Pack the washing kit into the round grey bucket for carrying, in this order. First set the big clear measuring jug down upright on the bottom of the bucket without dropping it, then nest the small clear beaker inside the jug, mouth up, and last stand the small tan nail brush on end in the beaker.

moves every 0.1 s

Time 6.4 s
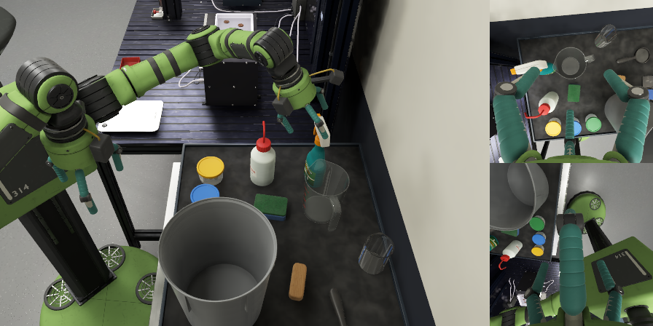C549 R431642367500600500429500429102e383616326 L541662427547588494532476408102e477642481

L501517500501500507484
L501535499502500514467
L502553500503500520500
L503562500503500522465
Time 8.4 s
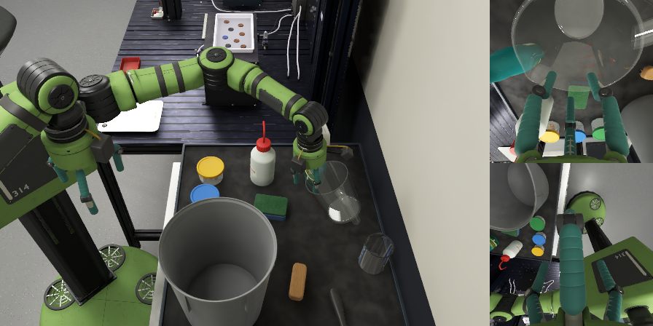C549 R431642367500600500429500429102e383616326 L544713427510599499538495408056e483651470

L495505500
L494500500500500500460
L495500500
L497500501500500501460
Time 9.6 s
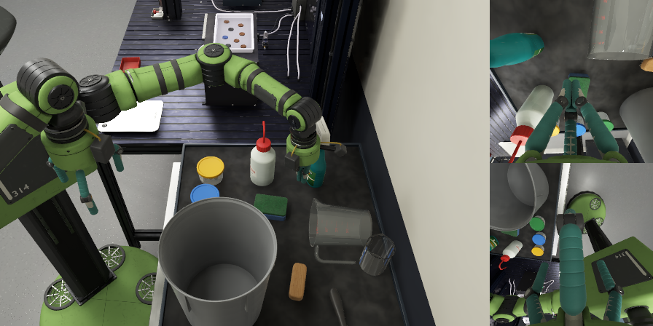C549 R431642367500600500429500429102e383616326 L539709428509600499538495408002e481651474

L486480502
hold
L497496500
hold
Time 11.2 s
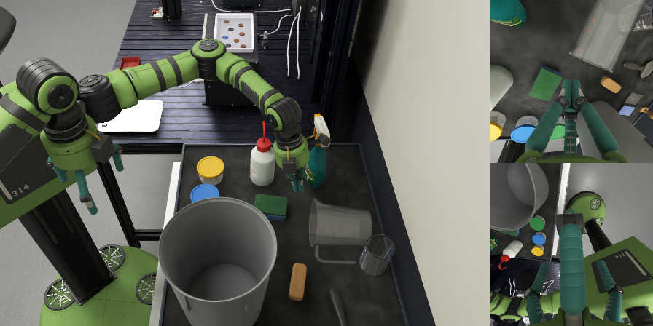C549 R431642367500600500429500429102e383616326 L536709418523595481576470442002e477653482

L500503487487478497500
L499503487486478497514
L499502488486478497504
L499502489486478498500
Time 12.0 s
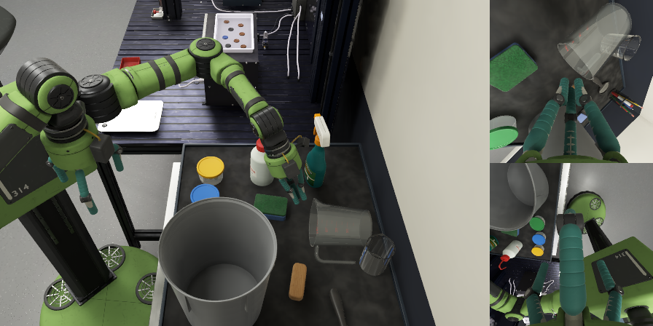C549 R431642367500600500429500429102e383616326 L535710411540586469590456494017e474655487

L500501492485479498500
L500501492485479498505
L500501492485479498500
L500501493484479499505
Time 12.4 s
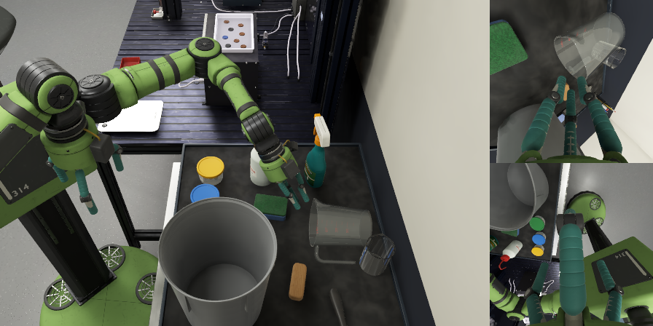C549 R431642367500600500429500429102e383616326 L535710408549580465587456522026e473656488

L499501494484479499500
L499501494484479499505
L499501494484480499500
L499501495483480499504
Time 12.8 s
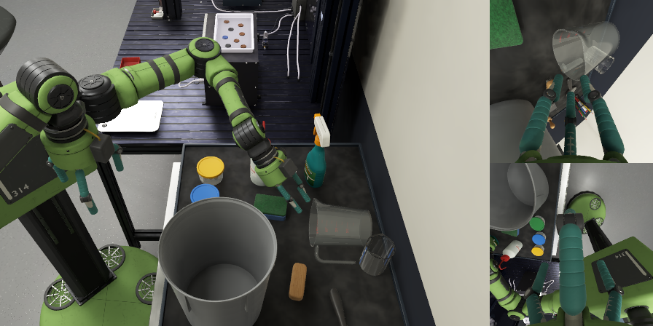C549 R431642367500600500429500429102e383616326 L535711406558573464579461547036e473656489

L500500495483480499500
L499501496483480499505
L500501495483480499500
L499501496483480499505
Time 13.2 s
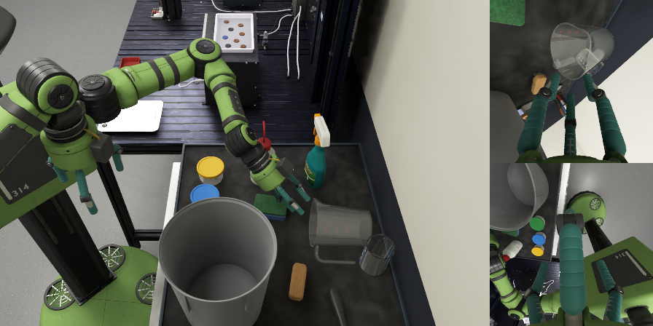C549 R431642367500600500429500429102e383616326 L535711405566566465566471569045e473657489

L500501496482480499500
L500501497482481499505e505500494
L501501498482481498500
L501501498482481498503
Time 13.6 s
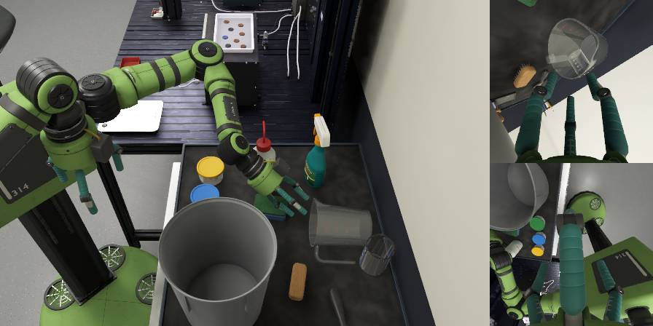C549 R431642367500600500429500429102e383616326 L535711404573560467551483584053e474658487

L501502498482481498500
L501503499482481499500
L501503499482481498500
L502503499482481498500
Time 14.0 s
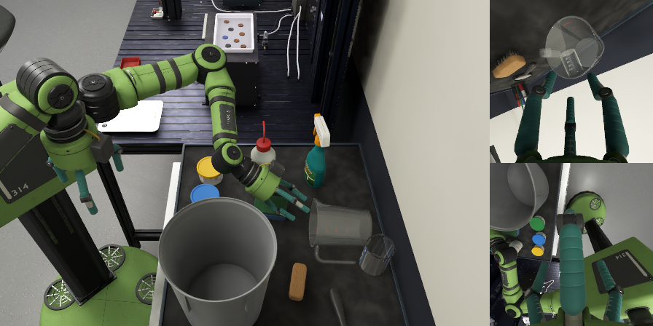C549 R431642367500600500429500429102e383616325 L535712404581552473530502595056e476659484

L502503499482481497500e510503484
L503503499481482497500
L504503500481482496500
L505504500481482496500
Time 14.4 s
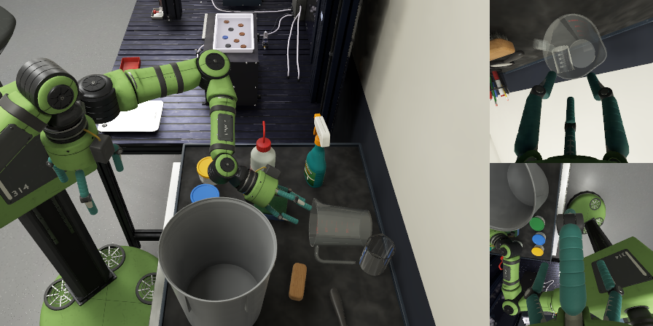C549 R431642366500600500429500429102e383616326 L536713403587544480511521597056e478660480

L508506500482482495500
L511507500483484495500
L510505499487488496500
hold
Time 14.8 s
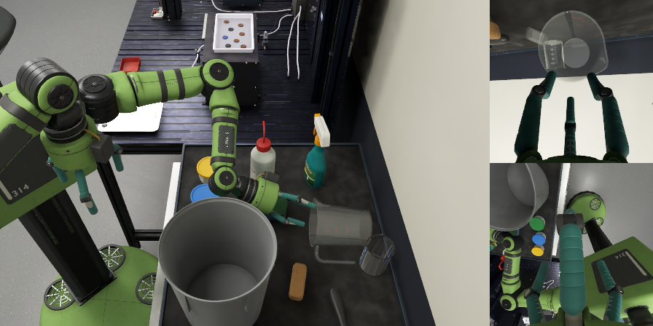C549 R431642367500600500429500429102e383616326 L539715403592537488497537593056e481663474

hold
hold
hold
hold
L511505498500497500500
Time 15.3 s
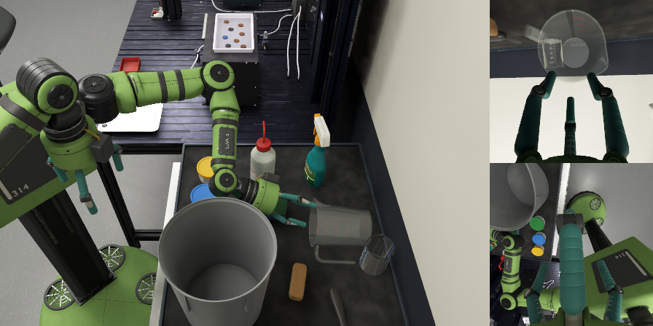C549 R431642367500600500429500429102e383616326 L539715403592537488496539592056e481663473

L521509496500494500500
L528512496500492500500
L529512496500493500500
L527511498500495500500
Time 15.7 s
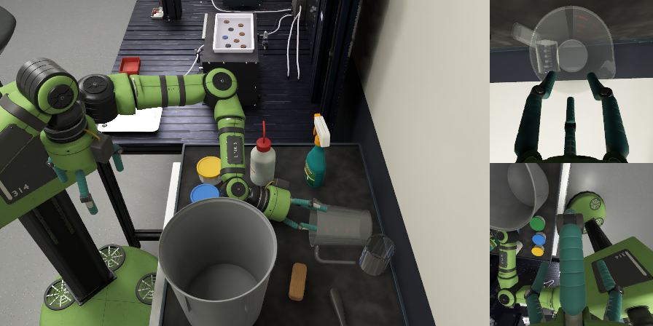C549 R431642367500600500429500429102e383616326 L546718402593537495490539591056e483665467

L524509499500496501480
L517505501e503499490
L510500500500499500465
L504499501
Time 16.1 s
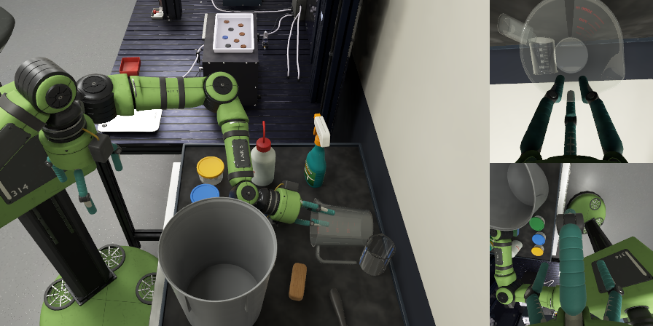C549 R430642367500600500429500429102e383616326 L553718402594535498487540591023e484666463

L501501501501500501481
L501500501501500499500
L499497502501499498490
L498494501501498496491
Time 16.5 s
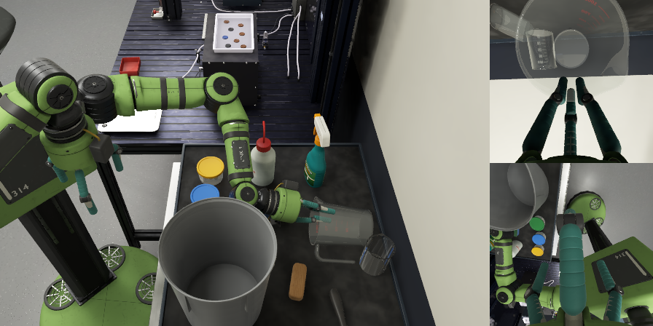C549 R431642367500600500429500429102e383616326 L554716402595530498489541591016e484666463

L498492501501498495492
L498494500501499497493
L498497501500499500494
L498491504500499505495
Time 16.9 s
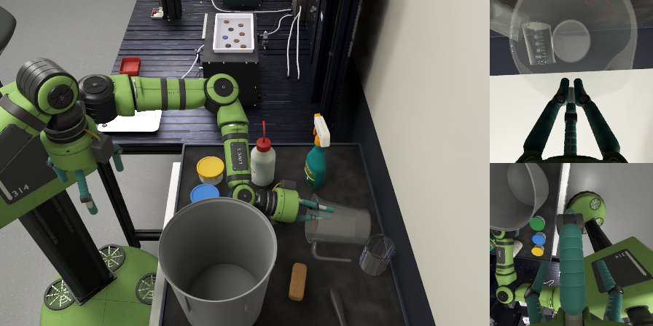C549 R431642367500600500429500429102e383616326 L553714402597525499490541591010e484666462

L496485507500499509495
L495479510500500512500
L494476511500500512500
L493475512500500513500
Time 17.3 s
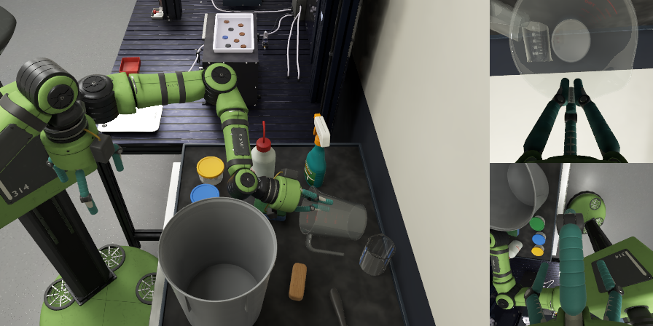C549 R431642367500600500429500429102e383616326 L552709404593536500485539591010e483662467

L493476511500500513500
L495482508
hold
hold
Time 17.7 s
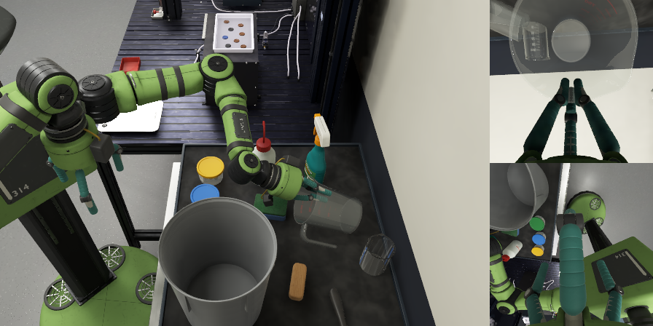C549 R431642367500600500429500429102e383616326 L550703407588547500481537591010e482659473

hold
hold
hold
L494478498500500504500
L489456495500501508500
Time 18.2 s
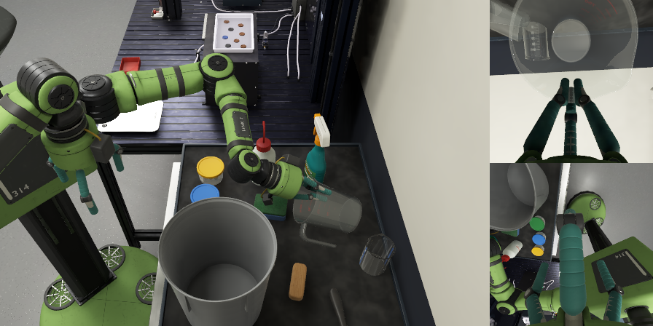C549 R431642367500600500429500429102e383616326 L550701407588548500480536591010e482658473

Re500500500 L485436492500501512500e499477502
L483430491500501513500e500473498
L481428489500501514500
L480428488499501514500
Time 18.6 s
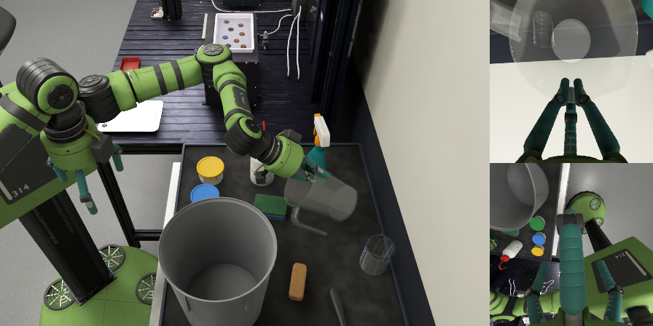C549 R431642367500600500429500429102e383616326 L545682405581559499476534591010e481651473

L478429485499502514500
L476429483499503514500
L473430481498503515500
L470432479498504515500
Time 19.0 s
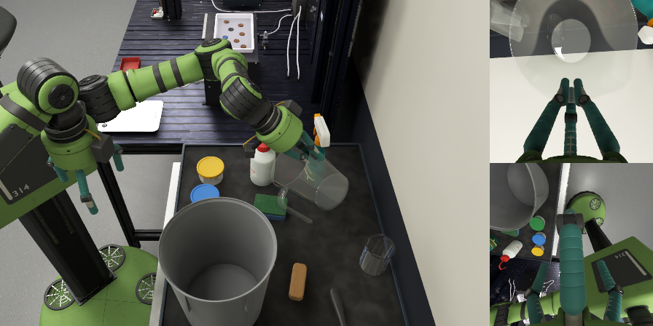C549 R431642367500600500429500429102e383616326 L537658399569572497473530591010e483642466

L466436475497504516500e500463465
L463441471497505517500e497461462
L459447467497506519500e493458460
L455454463498507520500e487455461
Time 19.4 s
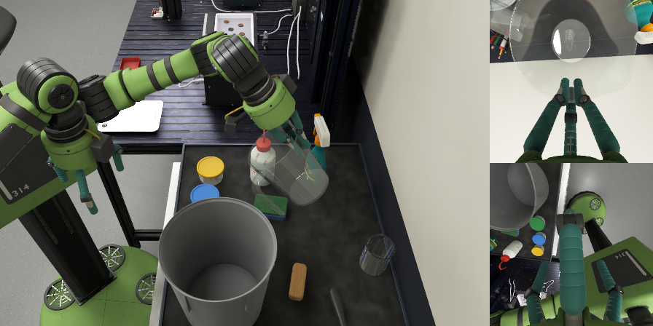C549 R431642367500600500429500429102e383616326 L526640391553584491472527592010e482631455

L451465458498508521500e483454461
L447477454499508522500e480457461
L445491450501507523500e479463459
L444503449503507523500e481473456
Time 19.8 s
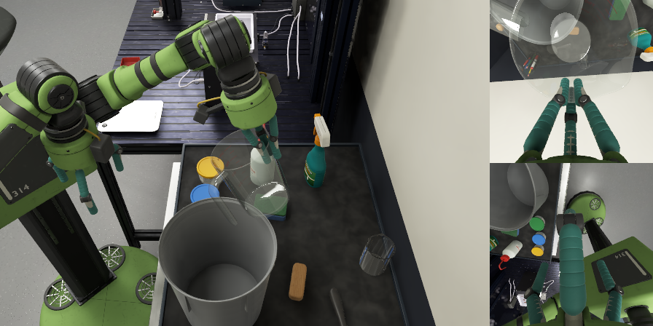C549 R431642367500600500429500429102e383616326 L509633376530595488474521594010e477617442

L447514451504506522500e485484456
L453520457505505520500e487491460
L467517471504504514500e491496472
Le495498484
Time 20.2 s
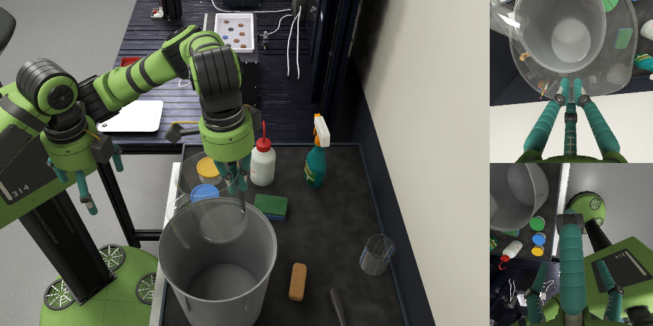C549 R431642366500600500429500429102e383616326 L495638364510599492476511597010e472613430

L493503495
L498501500500500502500
hold
hold
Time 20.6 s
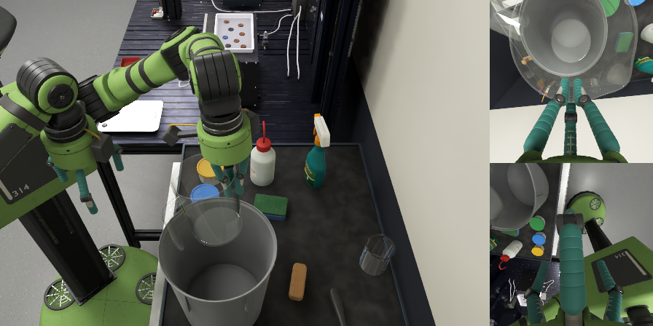C549 R431642367500600500429500429102e383616326 L494639363508599492476510597010e472613428

hold
L500520499503500502500
L501541499505500505500
L503560498506500506500
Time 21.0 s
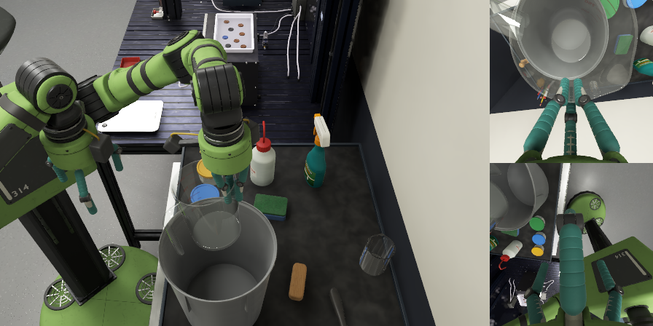C549 R431642367500600500429500429102e383616326 L494645363506600495476506597010e473615428

L504566497506500506500e516526501
L504569497505500505500e515526501
L502571498504500504500e514526502
L500571499503500503500
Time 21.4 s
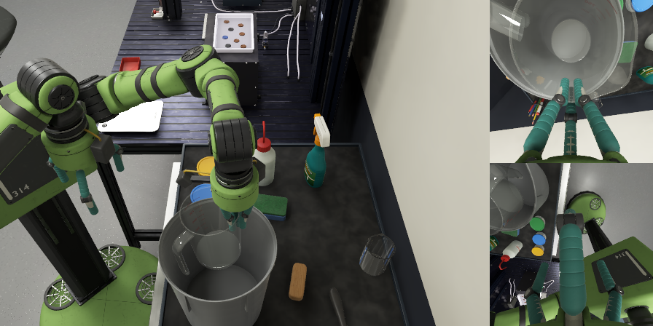C549 R431642366500600500429500429102e383616326 L496665362501600500476500597010e478623428

L499570499502500503500
L499568499
L499567499501500502500
L499564500
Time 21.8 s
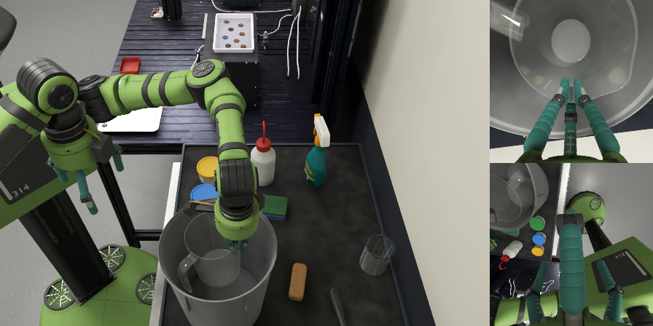C549 R431642367500600500429500429102e383616326 L496689361499600502476498597010e482633429

L499559500e506522500
L500550500e505520498
L500541500e503515499
L500532500
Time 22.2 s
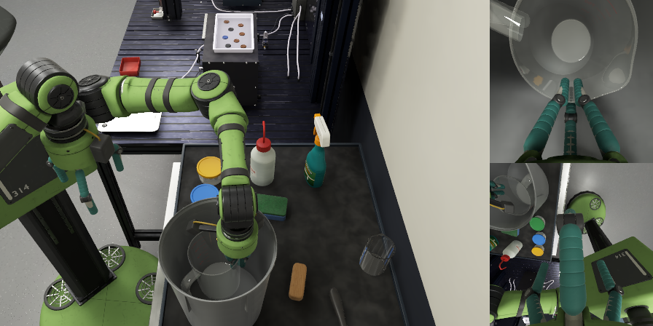C549 R431642367500600500429500429102e383616326 L496705361499600502476498597010e484640429

L500526501
L500521500
L500517500
L500511500
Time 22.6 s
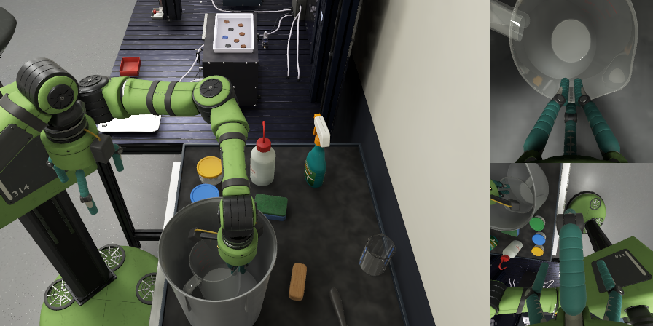C549 R431642367500600500429500429102e383616326 L496712361499600502476498597010e484643428

hold
hold
hold
L499501501500500500514
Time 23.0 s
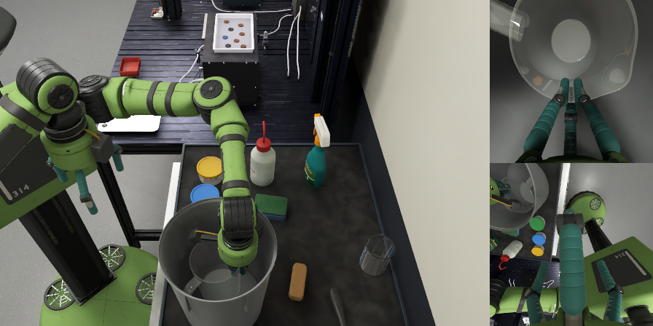C549 R431642367500600500429500429102e383616326 L496713361499600502476498597010e484644428

L499500501500500500516
hold
L499497501
L499487501
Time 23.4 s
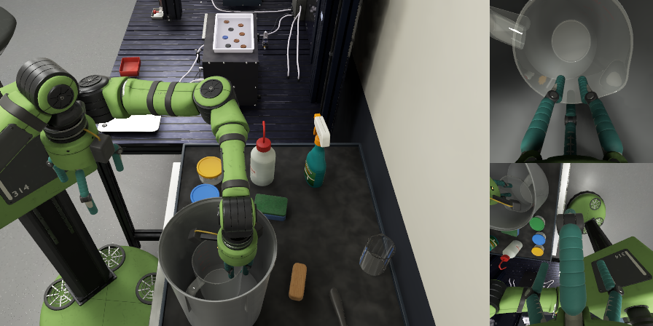C549 R431642367500600500429500429102e383616326 L495712362499600502476498597026e484644428

L500475501
L500461500500501499500
L501451500501503499500
L504441501501506498500e494474499
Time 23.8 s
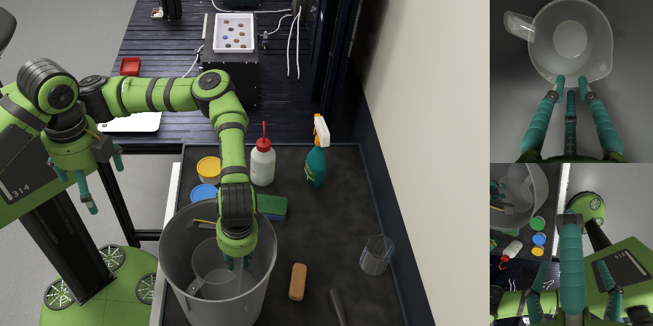C549 R431642367500600500429500429102e383616326 L496701362499600502477498597026e484640429

L507434502502511497500e491469498
L512436503502516495500
L514443504503520493500
L516454505504523492500
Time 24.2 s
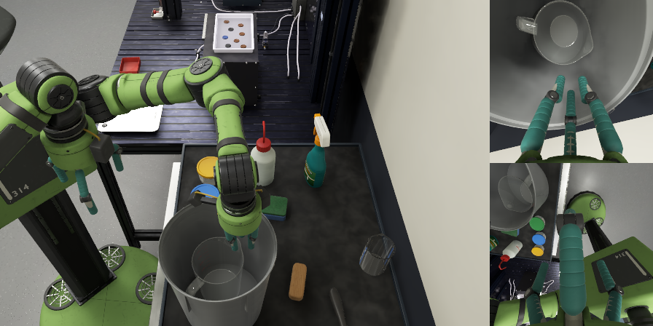C549 R431642367500600500429500429102e383616326 L498683363504600504491497600026e481631429

L518463506504524492500
L519471507505524492500
L519476507505524492500
L520480507506524492500
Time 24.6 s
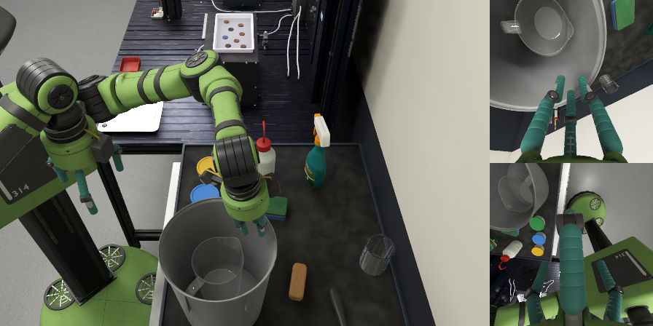C549 R431642367500600500429500429102e383616326 L505672365515599506519491598026e480627428

L520484507506524492500
L521488508506525492500
L522491508506525492505e499494507
L523494509506524492500
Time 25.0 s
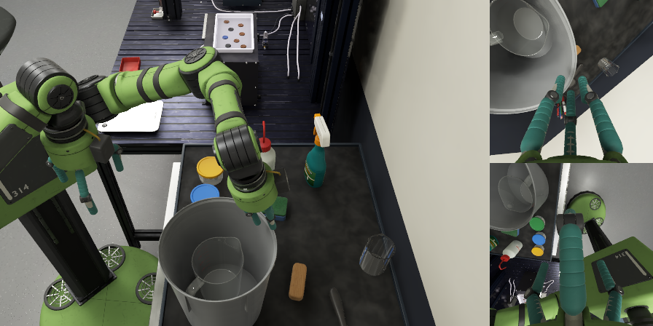C549 R431642367500600500429500429102e383616326 L510668367524597507541484590026e479625430

L525498510507524492500
L526502512507524492500
L528505513507524492503
L529509514506524493500
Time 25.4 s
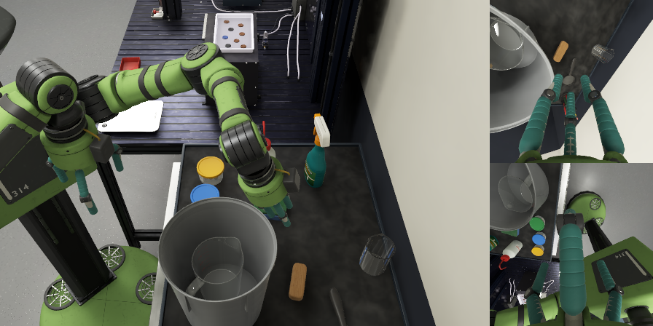C549 R431642367500600500429500429102e383616326 L518668370534594506560473575034e480625433

L529513515506524493504
L531518515506524492500
L532522516506524492503
L534525517506524492500
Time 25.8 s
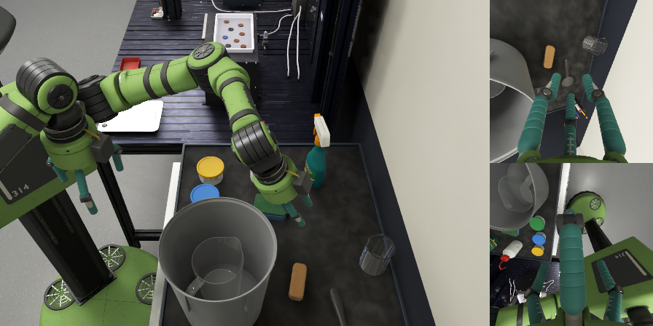C549 R431642367500600500429500429102e383616326 L529674375543590502576462552041e482629440

L534527518506525492503e506515525
L534528518506525492500e505515525
L532530518506524492503
L531531517506524492500
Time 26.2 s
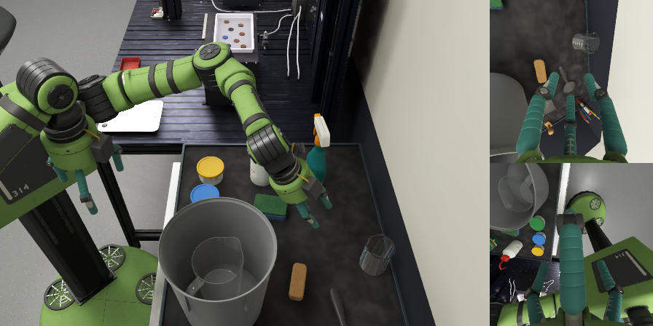C549 R431642367500600500429500429102e383616326 L540683381550586495584453528047e484634447

L530532515506524492500
L530533515507524491500
L531534514507524491500
L532536514507523491500
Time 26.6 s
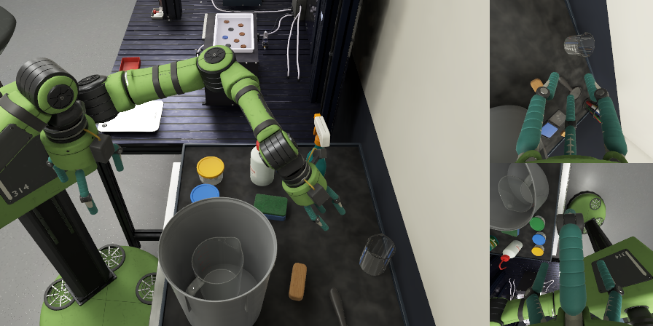C549 R431642367500600500429500429102e383616326 L548692385555583488583445505047e485640454

L535538512507523491500
L538543508507522491500
L540547505507520491500e504520489
L538546500505515493500
